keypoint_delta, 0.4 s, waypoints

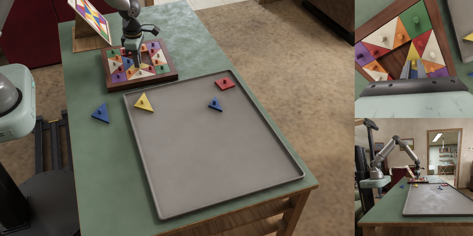R -186 755 1056, 0 100 0, -13 0 -99, 16. Base. Camera 800, -3 71 70, 100 5 0

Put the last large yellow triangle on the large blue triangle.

R500495500502500512498500488 B500500500
